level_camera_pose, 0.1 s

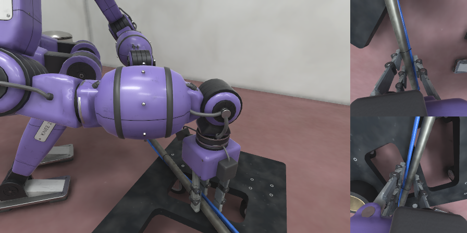R 77 390 343, -1 100 1, -86 0 -51, 29. L -107 393 665, -1 100 1, -88 0 -48, 25. Camera 555, 1 45 89, 100 -3 0
R519597336499600501414500449029 L473598416499600501412500452025

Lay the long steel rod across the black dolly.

R519599335500600500413500451000 L473601416500600500413500451000
